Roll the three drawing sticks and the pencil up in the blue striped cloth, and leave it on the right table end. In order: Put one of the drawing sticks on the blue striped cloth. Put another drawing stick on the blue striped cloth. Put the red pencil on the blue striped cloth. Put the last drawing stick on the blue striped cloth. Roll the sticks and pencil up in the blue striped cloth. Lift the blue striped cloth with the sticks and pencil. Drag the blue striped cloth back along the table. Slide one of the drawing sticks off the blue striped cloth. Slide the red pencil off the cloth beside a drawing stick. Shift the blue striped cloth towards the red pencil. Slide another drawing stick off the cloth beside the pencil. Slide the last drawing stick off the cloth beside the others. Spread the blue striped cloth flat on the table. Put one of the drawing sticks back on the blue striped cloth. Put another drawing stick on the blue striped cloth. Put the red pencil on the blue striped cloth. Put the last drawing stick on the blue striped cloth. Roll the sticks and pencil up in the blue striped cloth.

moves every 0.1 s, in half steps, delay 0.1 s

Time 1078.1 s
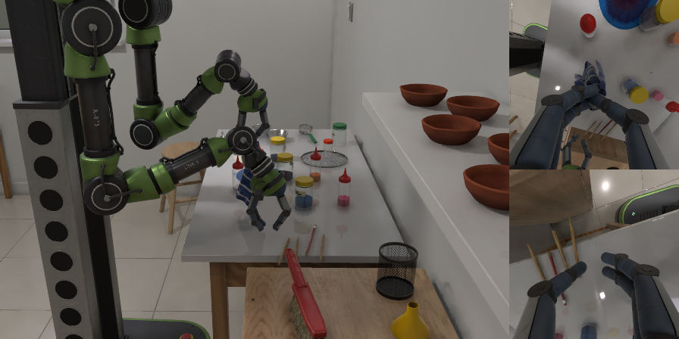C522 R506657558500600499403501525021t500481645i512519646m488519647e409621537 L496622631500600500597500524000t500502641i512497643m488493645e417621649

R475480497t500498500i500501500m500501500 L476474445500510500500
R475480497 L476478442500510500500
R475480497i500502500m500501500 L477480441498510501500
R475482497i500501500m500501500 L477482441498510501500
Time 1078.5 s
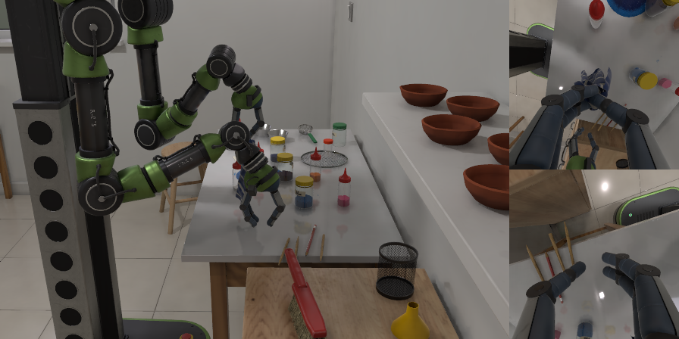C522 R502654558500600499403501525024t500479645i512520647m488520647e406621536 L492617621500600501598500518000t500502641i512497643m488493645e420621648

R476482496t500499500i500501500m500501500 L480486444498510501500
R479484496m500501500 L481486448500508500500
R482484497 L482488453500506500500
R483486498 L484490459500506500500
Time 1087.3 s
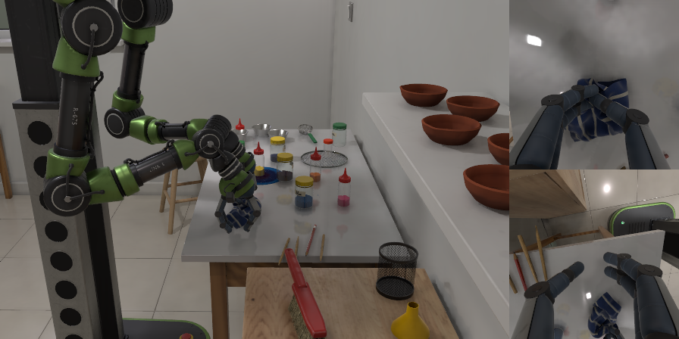C522 R486657557500600500401500510028t500477645i512522647m488522647e390618529 L487669624500600501599500514000t500502641i512497643m488493645e394616662

R494504533500498500500
R491504543
R491506552
R490508557
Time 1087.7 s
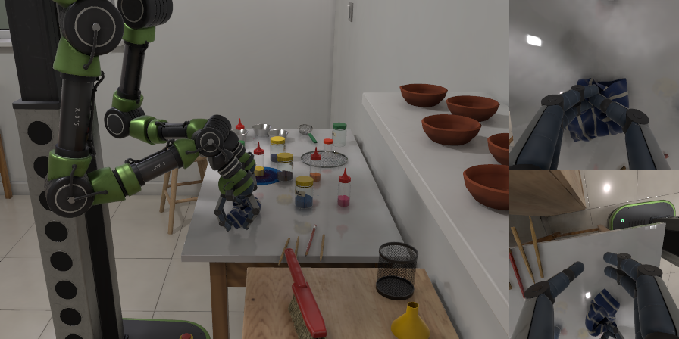C522 R485658562500600500400500510028t500477645i512522647m488522647e391618528 L487669624500600501599500514000t500502641i512497643m488493645e394616662

R490510560i500499500m500499500
R491510562t500501500
R489510563503500500500
R488512561
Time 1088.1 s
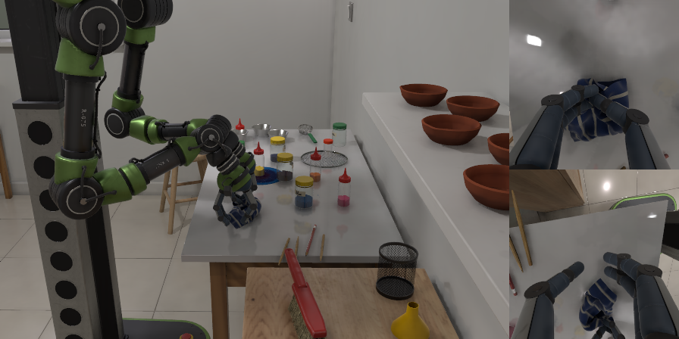C522 R484660573500600499400500509028t500477645i512521647m488521647e396619527 L487669624500600501599500514000t500502641i512497643m488493645e394616662

R490512560
R490514557
R490516557500500500500
R491514552
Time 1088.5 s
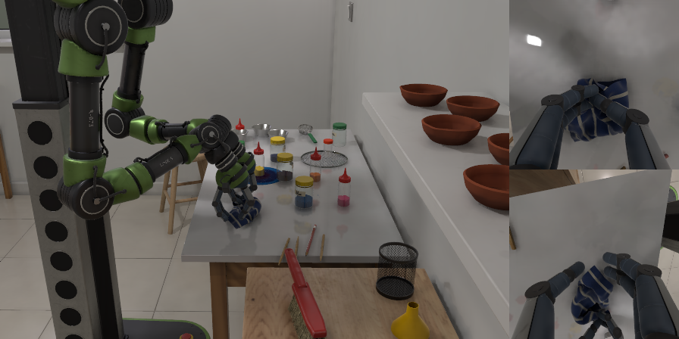C522 R482662583500600500400500509026t500478645i512521647m488521647e401620528 L487669624500600501599500514000t500502641i512497643m488493645e394616662

R494514543
R497510531
R499506521
R499502511
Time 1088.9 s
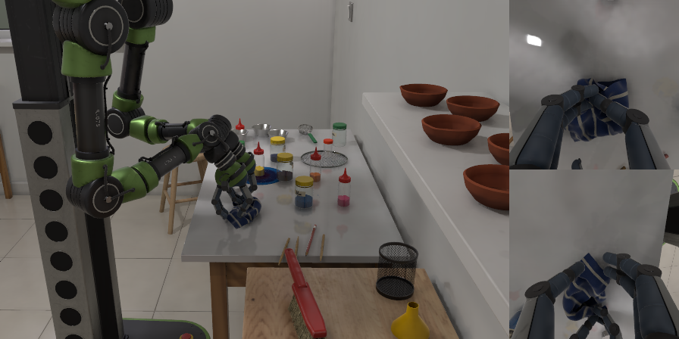C522 R481665591500600500400500509026t500478645i512521647m488521647e405621530 L487669624500600501599500514000t500502641i512497643m488493645e394616662

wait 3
Lt500490495i500507497m500513494
Lt500501500i500498500m500503498
Lt500514504i500487503m500491501
Lt500519504i500484503m500487501
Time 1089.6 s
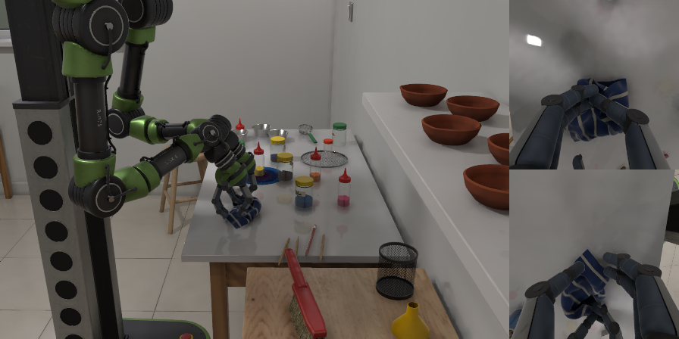C522 R481665593500600500400500509026t500478645i512521647m488521647e406621531 L487669624500600501599500514000t500502641i512497644m488493646e394616662

Lt500520504m500486501
Lt500510502i500492501m500492501
Lm500497500
Lt500499500
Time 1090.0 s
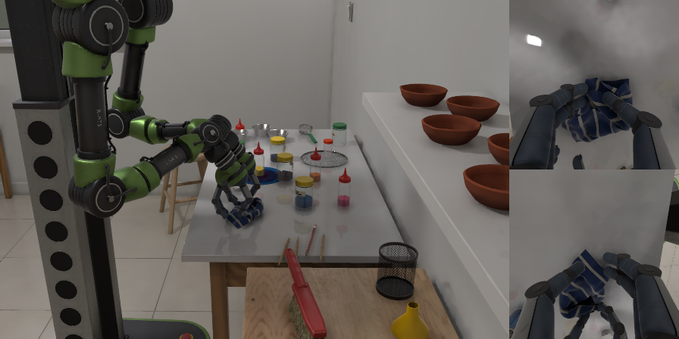C522 R481665593500600500400500509026t500478645i512521647m488521647e406621531 L487669624500600501599500514024t500522645i512482646m488480646e394616662

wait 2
L500494500
L500488500i500499500
L502480499
L503474500497498500500t500501500
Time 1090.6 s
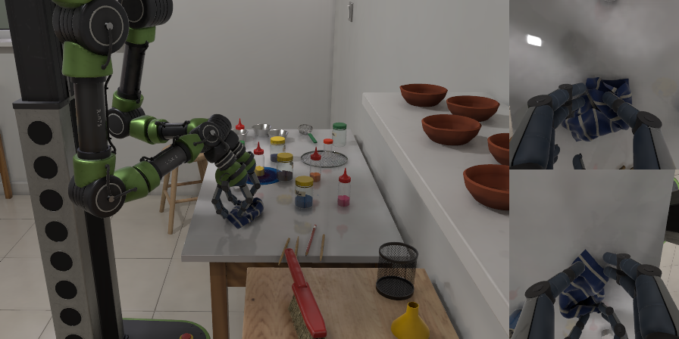C522 R481665593500600500400500509026t500478645i512521647m488521647e406621531 L487669624500600501599500514024t500521646i512480646m488480646e394616662

L505468503
L509462508
L513462513
L516466520500498500500
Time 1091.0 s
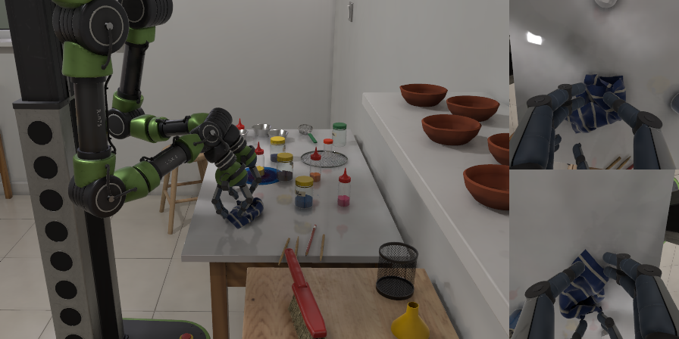C522 R481665593500600500400500509026t500478645i512521647m488521647e406621531 L488663625500600499599500515025t500522646i512479647m488480646e394617661

L520470525
L523474528500496500500
L524474529
L524474529
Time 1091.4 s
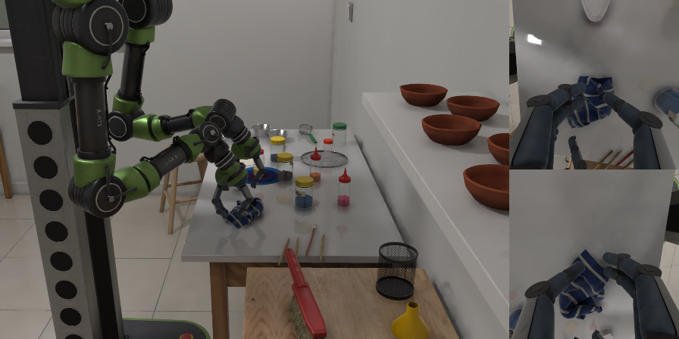C522 R481665593500600500400500509026t500478645i512521647m488521647e406621531 L492658629500600499599500516025t500522646i512479647m488480646e395617658

L523476528502498499500
L521480522
L515486516
L510490510500498500500
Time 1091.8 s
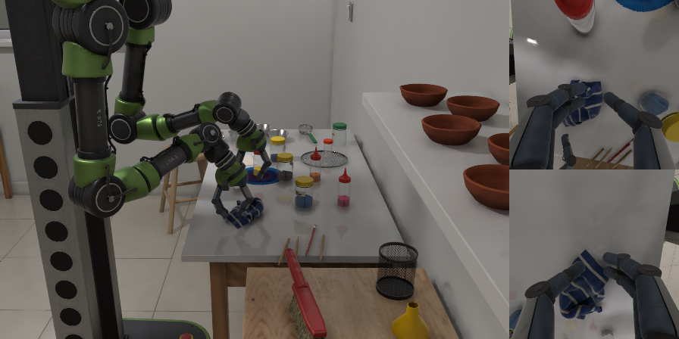C522 R481665593500600500400500509026t500478645i512521647m488521647e406621531 L496654634500600499598500518025t500522646i512479647m488480646e398618654

L505494506
hold
hold
hold
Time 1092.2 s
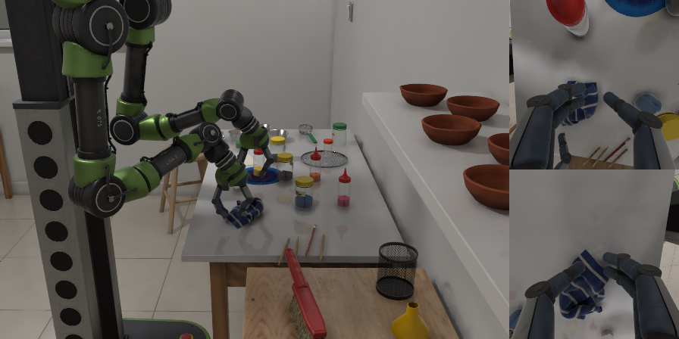C522 R481665593500600500400500509026t500478645i512521647m488521647e406621531 L498653635500600499598500518025t500522646i512479647m488480646e399619653

hold
R500500500500502500500
R501500502500504500500
R504500502500506500500
R504500502500510500500
R505500503500512500500m500499500
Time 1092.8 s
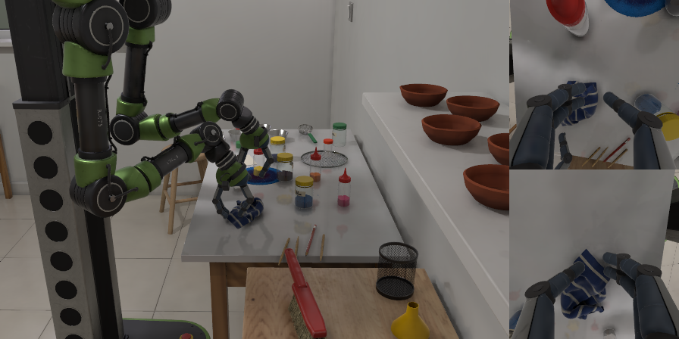C522 R482665593500600500401500512026t500478645i512521647m488521647e407621532 L498653635500600499598500518025t500522646i512479647m488480646e399619653

R504502505500514500500t500501500
R505502506500514500500
R507502505500516500500
R507502505500516500500m500499500
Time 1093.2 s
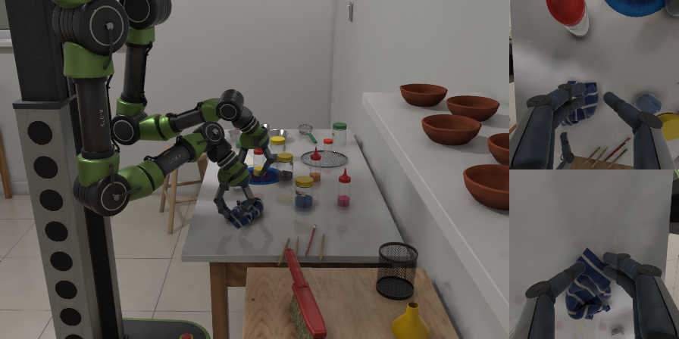C522 R483666594500600500402500520025t500479645i512521647m488520647e408621533 L498653635500600499598500518025t500522646i512479647m488480646e399619653

R505504506500516500500i500499500
R506504508499516498500
R506504508499516498500
R506504508500516500500
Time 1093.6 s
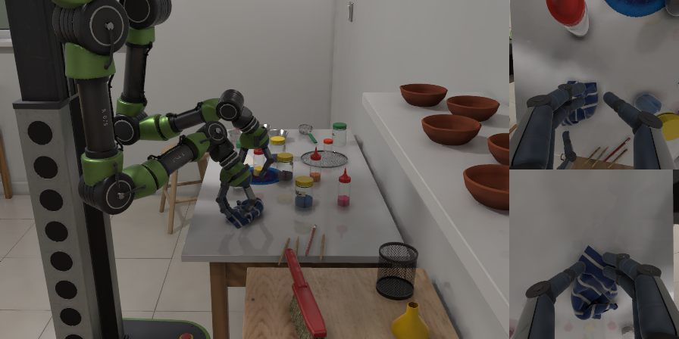C522 R484666595500600500405500530024t500479645i512520647m488519647e411621536 L498653635500600499598500518025t500522646i512479647m488480646e399619653

R507504505500516500500t500501500i500499500
R508502506500516500500
R508504506500516500500
R505504506500516500500
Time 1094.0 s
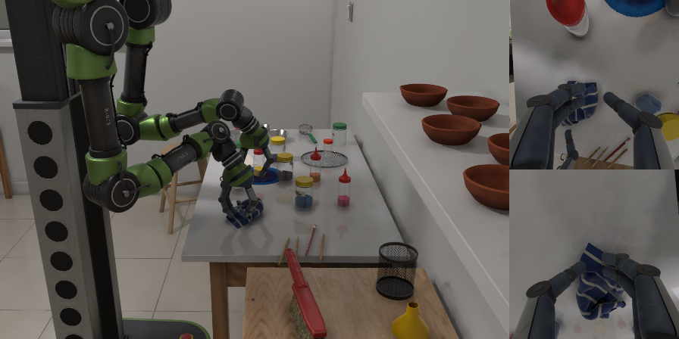C522 R486667596500600500408500539023t500479645i512519646m488519647e413621538 L498653635500600499598500518025t500522646i512479647m488480646e399619653

R505508506500514500500
R504512505500512500500
R503516503500508500500
R501518502500508500500
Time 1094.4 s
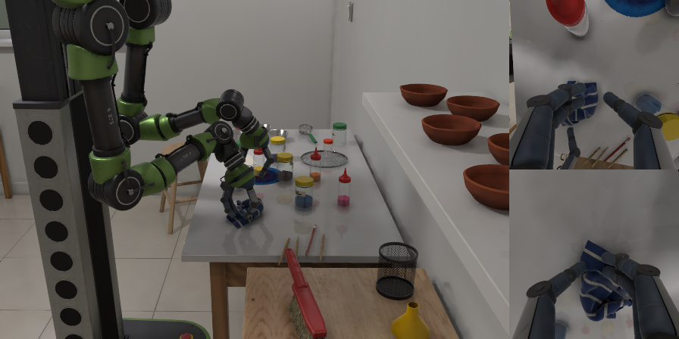C522 R487669597500600500411500546023t500480645i512519646m488519647e415621541 L498653635500600499598500518025t500522646i512479647m488480646e399619653

R501514502
R501510502
hold
hold
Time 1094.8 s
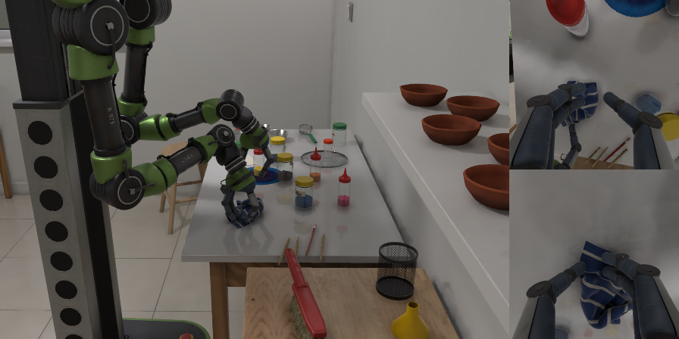C522 R487672598500600500413500549023t500480645i512519646m488519647e416621541 L498653635500600499598500518025t500522646i512479647m488480646e399619653

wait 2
R499502498
R499504498
R497506500
R497506500
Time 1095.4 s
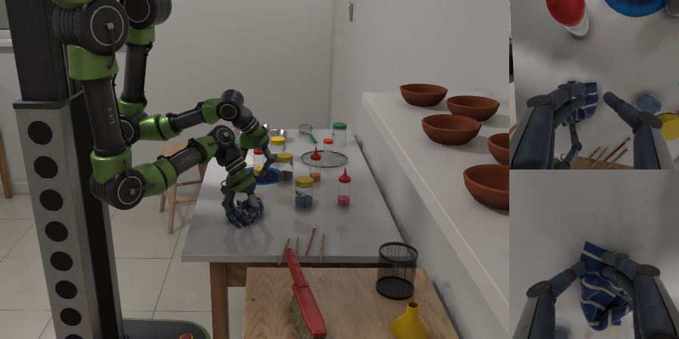C522 R488672598500600500413500549023t500480645i512519646m488519647e416621541 L498653635500600499598500518025t500522646i512479647m488480646e399619653

R497506500
R499506498
R499508498
hold
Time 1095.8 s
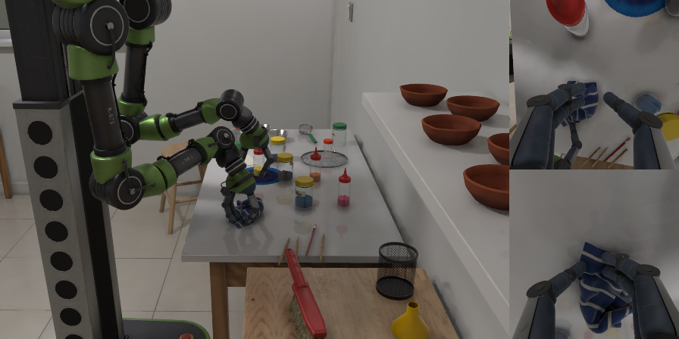C522 R487673598500600500413500549023t500480645i512519646m488519647e416621541 L498653635500600499598500518025t500522646i512479647m488480646e399619653

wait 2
Rt500501500i500499500m500499500
R499506498t500506498i500495499m500495499
R499504498t500511496i500491497m500491497
Rt500512496i500491497m500490497
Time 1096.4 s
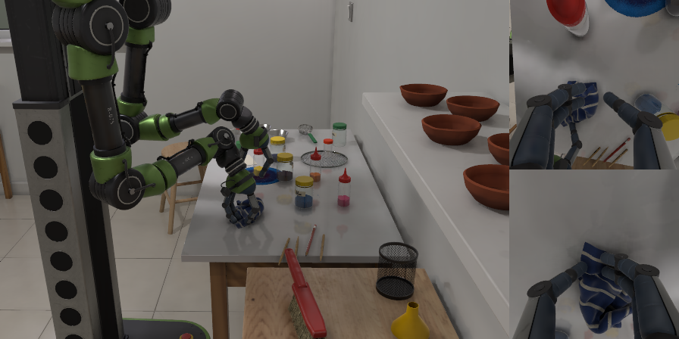C522 R488673598500600500413500549017t500483644i512516645m488516646e416621541 L498653635500600499598500518025t500522646i512479647m488480646e399619653

Rt500512496i500490497m500490497
R497502500
R497502500t500503500i500496500m500496500
R497504500t500499502i500500501m500500501
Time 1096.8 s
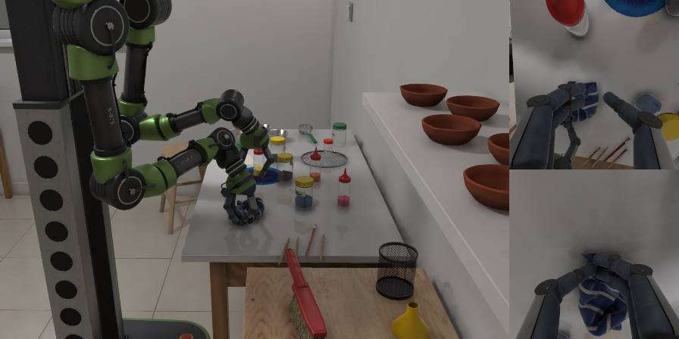C522 R488674598500600500413500549000t500495640i512507643m488507643e416621541 L498653635500600499598500518025t500522646i512479647m488480646e399619653

R499506498t500497503i500502502m500502502
R499506498t500496502
Rt500496502i500503502m500503502
Rt500495502m500503502
R499504498i500504502m500504502
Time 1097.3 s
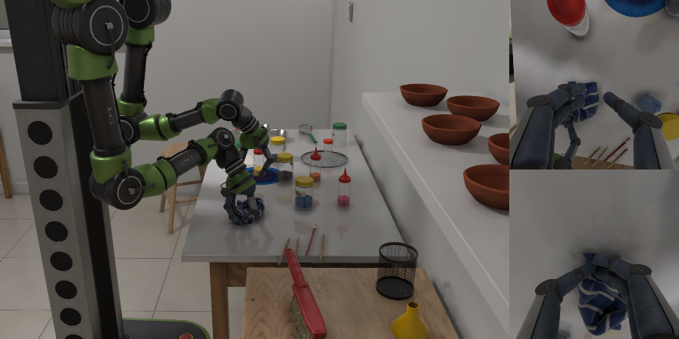C522 R488674598500600500413500549000t500492642i512507644m488507644e416621541 L498653635500600499598500518025t500522646i512479647m488480646e399619653

Rt500495502i500505502m500505502
Rt500496502i500504502m500504502
Rt500500501i500501501m500501501
Rt500503499i500498500m500498500
hold
R497504500t500507497i500495498m500495498
Rm500495499
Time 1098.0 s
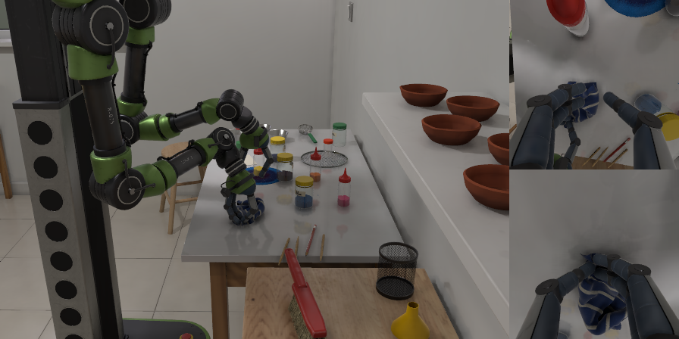C522 R488674598500600500413500549000t500494642i512507644m488506644e416621541 L498653635500600499598500518025t500522646i512479647m488480646e399619653

Rt500511495i500491497m500491497
R499504498t500514492i500489495m500489495
Rt500515492i500489495m500489495
Ri500489495m500489495
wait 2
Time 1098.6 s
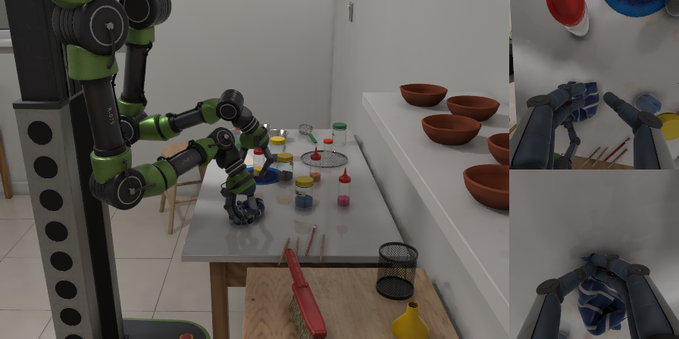C522 R488674598500600500413500549000t500495642i512505643m488505644e416621541 L498653635500600499598500518025t500522646i512479647m488480646e399619653

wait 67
R499500498
R499496498 L497498500
R497488500
R497478500500498500500 L498496501
R498470501499496498500 L497496503
R500464503499496498500m500489495 L496494501
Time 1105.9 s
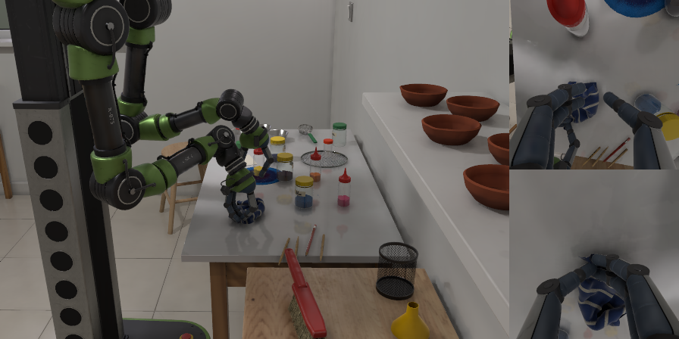C522 R487672598500600500413500548000t500495641i512505644m488504644e416621541 L498653635500600499598500518025t500522646i512479647m488480646e399619653

R501456504497494497500 L494494502
R498450504499492496500 L494494502
R498442504499490493500 L494494502
R499436506500490490500 L494492499
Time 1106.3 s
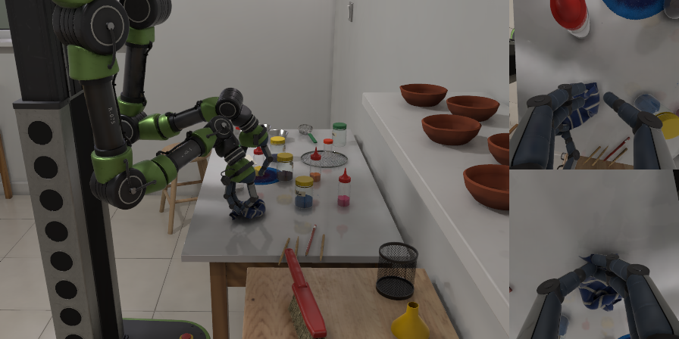C522 R488664599502600499411502545000t500495641i512505644m488504644e416621542 L497652636500600499598500518025t500522646i512479647m488480646e399619653

R501432504500490490500 L494492499
R503430503498488488500i500489495 L494492499
R501430504498488488500 L496492501
R499430506498488488500 L494492499
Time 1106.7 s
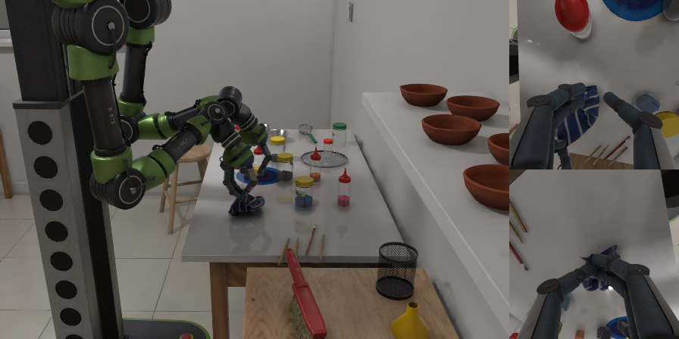C522 R488652599508600499408508539000t500495641i512505644m488504644e416621542 L496650636500600499598500518025t500522646i512479647m488480646e399619653

R498430504500488487500 L493492501
R498430501500488487500 L493492501
R497432497499488486500 L493492501
R498434494497490487500 L494490499
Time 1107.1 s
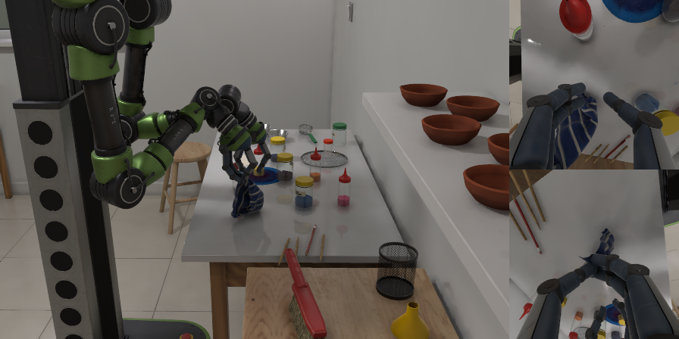C522 R489640600516599499406515532000t500495641i512505644m488504644e416621542 L496649636500600499598500518025t500522646i512479647m488480646e398619654

R496436493497490487500 L496490501503500500500
R497434490497490487500 L496490501
R495432488496490485500 L496492501
R495432488497490484500 L494492502
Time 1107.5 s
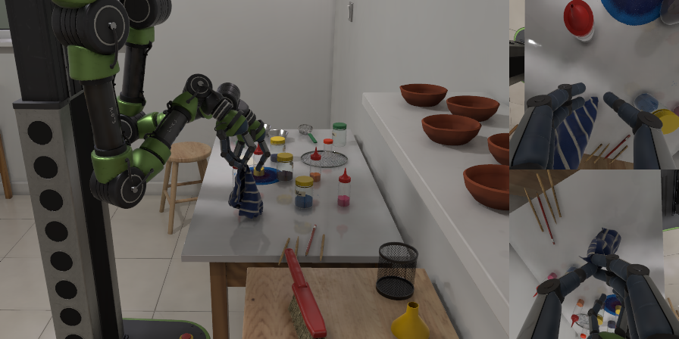C522 R489628599524597499406524526000t500496641i512505644m488504644e416621543 L495648637500600500598500518025t500522646i512479647m488480646e398619654

R495434488497490484500 L494492502
R494436487499492486500 L493492501
R495438488497492487500 L494492499
R497442490497492487500 L494494499
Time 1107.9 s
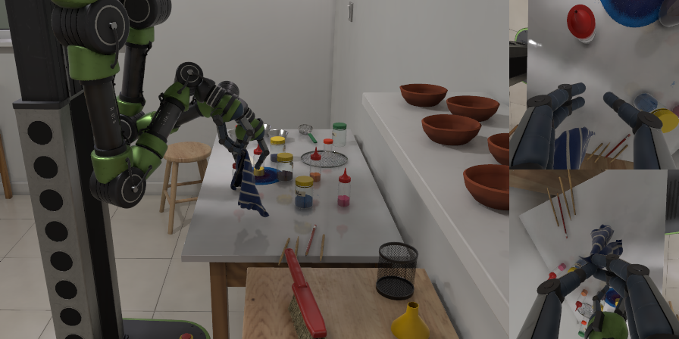C522 R488617597533594499408532520000t500496641i512505644m488504644e416621543 L494647637500600500598500518025t500522646i512479647m488480646e398618654

R498450491497492490500 L496494501
R498456491498494491500 L496494501
R498462491498496491500
R499468493 L497496500
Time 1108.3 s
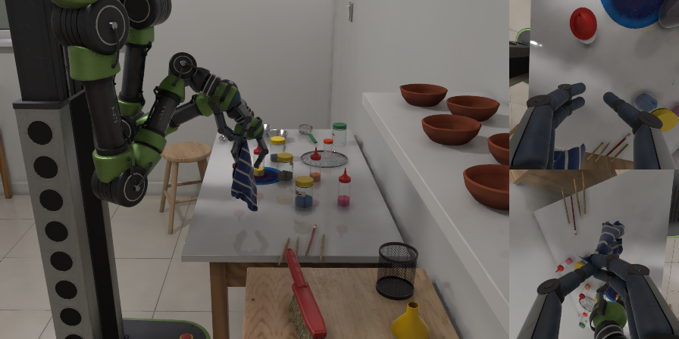C522 R488608595539592499409538515000t500496641i512505644m488504644e416621544 L494646637500600500598500518025t500522646i512479647m488480646e397618654

R499476496499498496500 L497496500
R499484496499498496500
R499492498 L497498500
hold
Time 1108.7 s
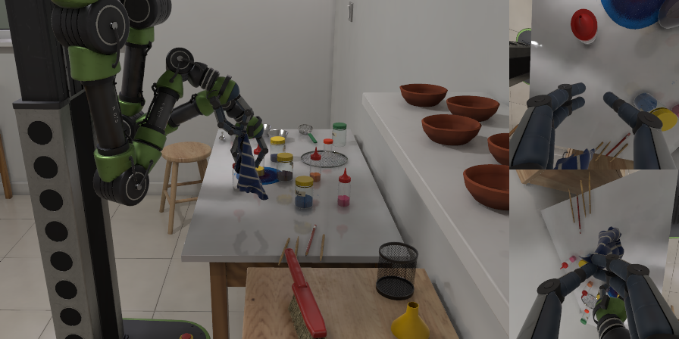C522 R489604594542591499410541514000t500496641i512505644m488504644e417621545 L493645637500600500598500518025t500522646i512479647m488480646e397618654

hold
hold
hold
hold
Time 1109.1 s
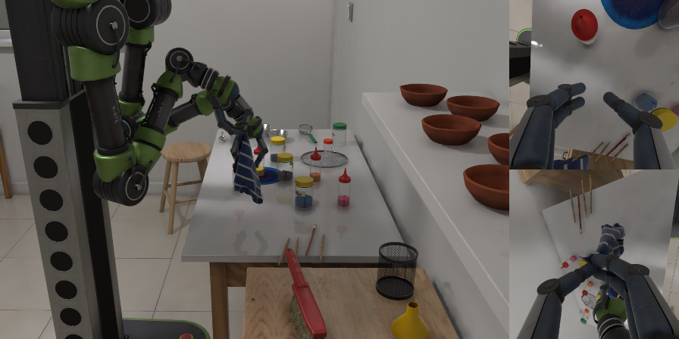C522 R489604595542591499410542514000t500496641i512505644m488504644e417621545 L493645637500600500598500518025t500522646i512479647m488480646e397618654

hold
hold
hold
hold
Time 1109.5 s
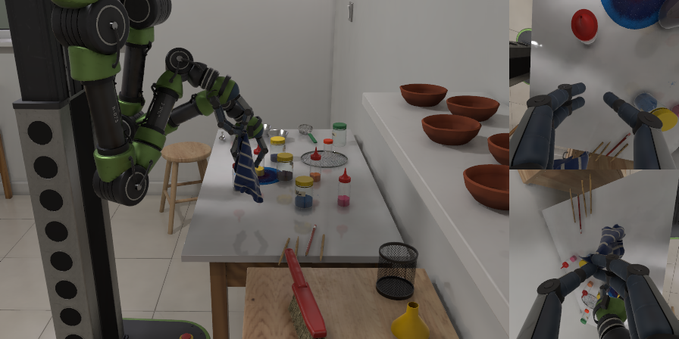C522 R489604595542591499410542514000t500496641i512505644m488504644e417621545 L493645637500600500598500518025t500522646i512479647m488480646e397618654

hold
hold
hold
hold
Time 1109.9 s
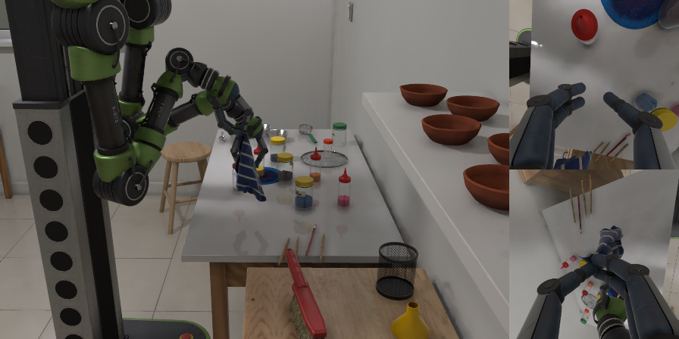C522 R489604595542591499410542514000t500496641i512505644m488504644e417621545 L493645637500600500598500518025t500522646i512479647m488480646e397618654

hold
hold
hold
hold
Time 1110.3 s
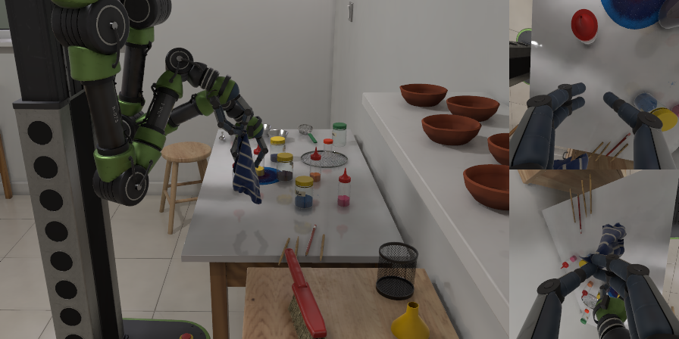C522 R489604595542591499410542514000t500496641i512505644m488504644e417621545 L493645637500600500598500518025t500522646i512479647m488480646e397618654

hold
hold
hold
hold
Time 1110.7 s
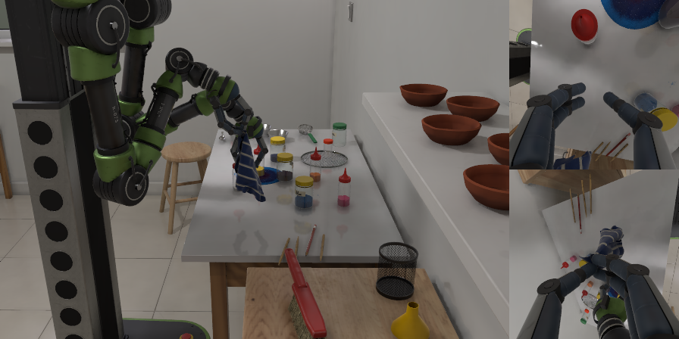C522 R489604595542591499410542514000t500496641i512505644m488504644e417621545 L493645637500600500598500518025t500522646i512479647m488480646e397618654

hold
hold
hold
hold
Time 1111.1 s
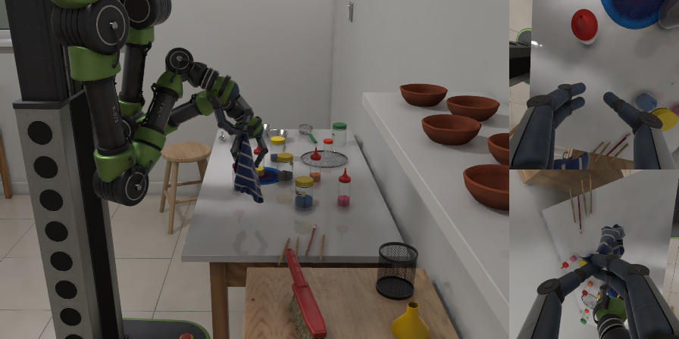C522 R489604595542591499410542514000t500496641i512505644m488504644e417621545 L493645637500600500598500518025t500522646i512479647m488480646e397618654

hold
hold
hold
hold
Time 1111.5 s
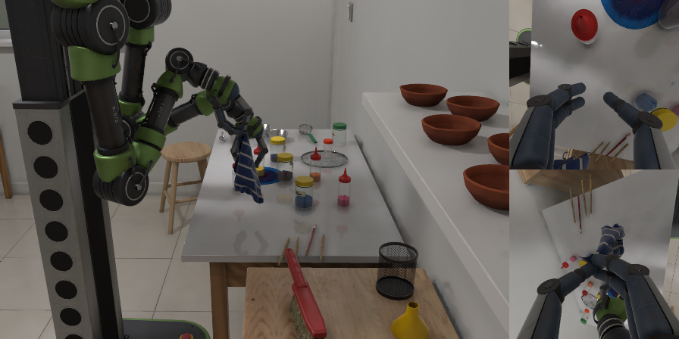C522 R489604595542591499410542514000t500496641i512505644m488504644e417621545 L493645637500600500598500518025t500522646i512479647m488480646e397618654

hold
hold
hold
R497500500500498500500 L500498500
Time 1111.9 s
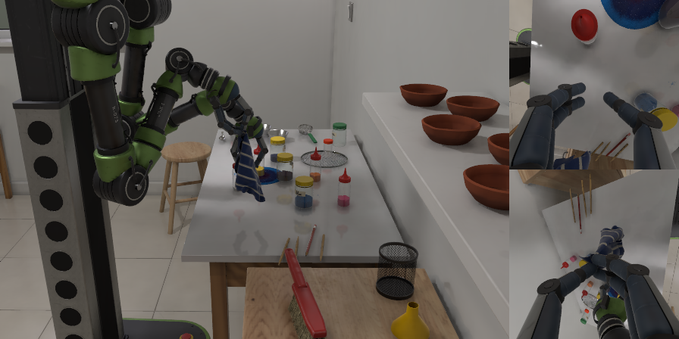C522 R489604595542591499410542514000t500496641i512505644m488504644e417621545 L493645637500600500598500518025t500522646i512479647m488480646e397618654

R497504500
R497508503500496503500 L501500502
R498510504500496503500 L503500503
R498512507497494503500 L505500503
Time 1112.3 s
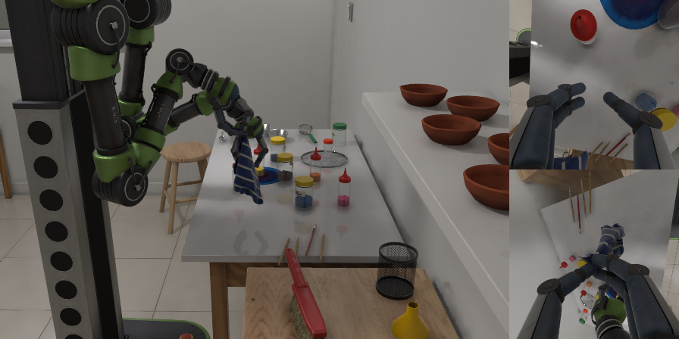C522 R488605595541591500410541512000t500496641i512505644m488504644e417621545 L494645637500600500598500518025t500522646i512479647m488480646e398618654

R496516508497492503500 L505498503500498500500
R495518509497490503500 L505498506
R495522512497488505500 L506498508500496500500
R494524515497488505500 L506500508
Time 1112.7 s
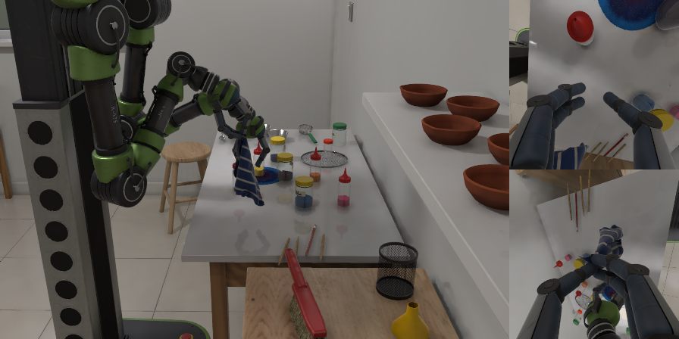C522 R488608597540592500408540507000t500496641i512505644m488504644e416621544 L495645638500600500598500519025t500522646i512479647m488480646e399619653

R495526517497486505500 L509500508500496500500
R494530518495484507500 L511498507
R492532519495484507500 L512498508500496500500
R492536522494482508500 L512498508
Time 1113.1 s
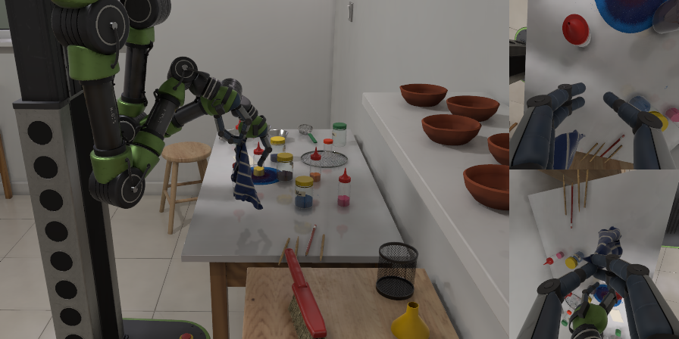C522 R487613600536593500407536498000t500496641i512505644m488504644e415621542 L497645640500600500598500521025t500522646i512479647m488480646e400619652

R492538522495482507500 L510500510500496500500
R492540519494484508500 L509502508500496500500
R494544515495486509500 L511502507t500499500i500501500
R494548508496488511500 L509502505502496499500
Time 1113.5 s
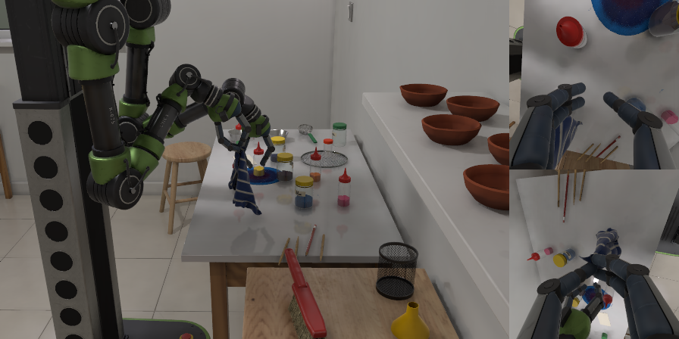C522 R486620603532595500406531487000t500496641i512505644m488504644e414621541 L499646641500600500597500523025t500522646i512479647m488480646e402620651

R496552501499492511500 L508502504
R495552491499496511500i500489495 L506502501
R496552485502498512500 L506502498499498498500
R495550478502500512500 L505504496
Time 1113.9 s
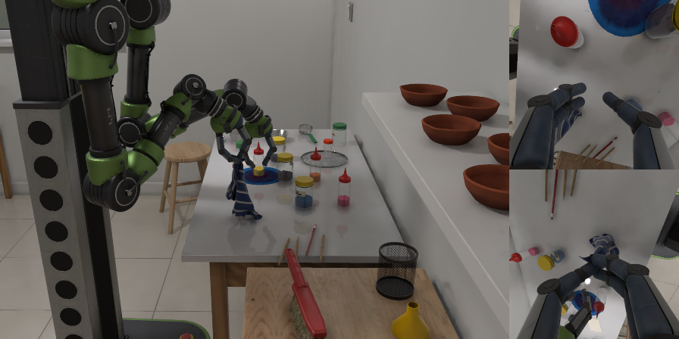C522 R486629603525597500405525482000t500496641i512505644m488504644e413621539 L501646642500600500597500525024t500521646i512480646m488480646e404620651

R494550471500502510500 L502506496
R495548468500502510500 L499506493
R494546464500504510500 L498506491500502500500
R494542464501504507500 L498506488
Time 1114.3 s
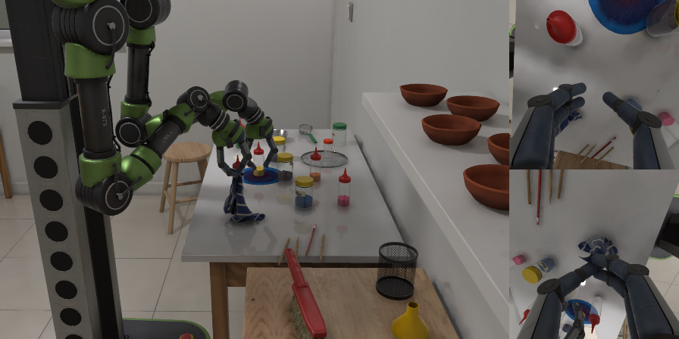C522 R485638599518598500403518483000t500496641i512505644m488504644e409621534 L501647641500600500597500526024t500521646i512480646m488480646e404620651

R492542462501504507500 L495506488500502500500
R492542462501504507500 L494506487500502500500
R491542461501504507500 L493508485
R491542461501504507500 L495508484500504500500
